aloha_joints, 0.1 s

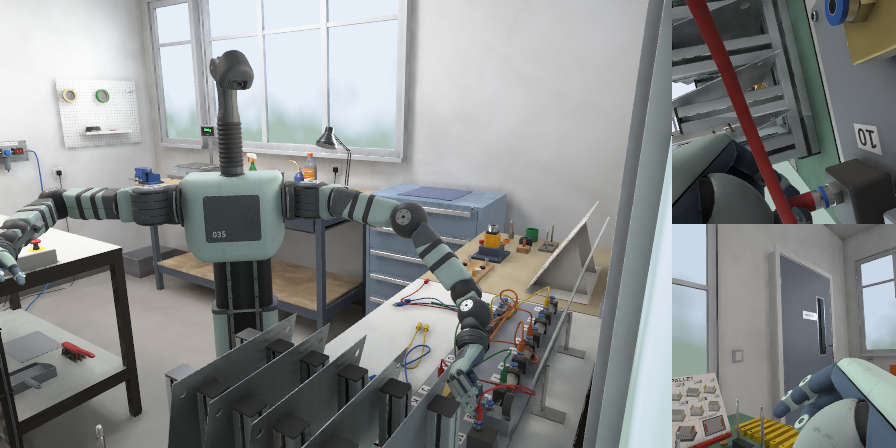R joints 90 114 82 121 -3 -13 -43, 445 -390 318, 56 72 -41, 81 -37 46, 17, tips 12 19 104, 13 60 105, 6 36 62, -8 34 55. L joints 91 52 22 51 -41 -20 -116, 636 468 83, 73 22 -65, -37 92 -10, 1, tips 12 -31 104, 13 -50 106, 5 -38 53, -8 -36 46. Torso joints 792. Base. Camera 1344 115 632, -96 12 -25, 13 99 -1
[1.597, 0.911, 0.392, 0.882, -0.710, -0.348, -2.030, 0.01, 0.012, -0.031, 0.104, 0.013, -0.050, 0.106, 0.005, -0.038, 0.053, -0.008, -0.036, 0.046, 1.571, 1.986, 1.430, 2.110, -0.051, -0.235, -0.751, 0.21, 0.012, 0.019, 0.104, 0.013, 0.060, 0.105, 0.006, 0.036, 0.062, -0.008, 0.034, 0.055, 0.792, 0.000, 0.000, 0.000]

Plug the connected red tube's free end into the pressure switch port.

[1.565, 0.904, 0.409, 0.856, -0.710, -0.360, -2.016, 0.00, 0.018, -0.056, 0.091, 0.019, -0.022, 0.091, 0.005, -0.038, 0.053, -0.008, -0.036, 0.046, 1.571, 1.983, 1.433, 2.110, -0.048, -0.231, -0.750, 0.21, 0.012, 0.019, 0.104, 0.012, 0.059, 0.105, 0.006, 0.036, 0.061, -0.008, 0.034, 0.055, 0.791, 0.000, 0.000, 0.000]
